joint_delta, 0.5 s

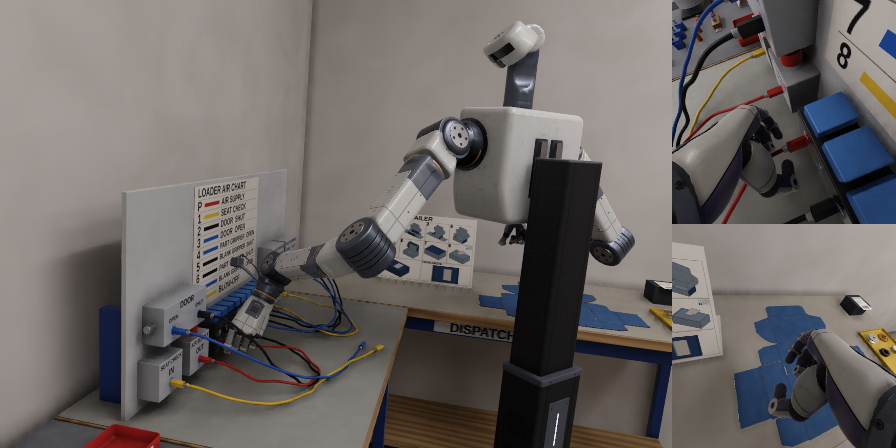R joints -21 35 14 130 0 -93 97, 385 -459 227, 36 4 -93, 10 -99 0, 19, tips 17 23 106, 17 70 107, 6 44 75, -10 40 66, -21 39 59. L joints -21 47 4 88 16 -77 148, 323 620 49, 41 12 -91, 67 -71 21, 19, tips 17 -23 106, 17 -71 108, 6 -43 74, -10 -41 64, -22 -40 58. Torso joints 937. Base. Camera -836 1130 574, 81 -56 -16, -55 -83 7

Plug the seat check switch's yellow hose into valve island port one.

R500500500500500500500501t500500500m500500499r500500500l500500500 L480524497540487441515499t500500500i500500500m500500500r500501502l500501501
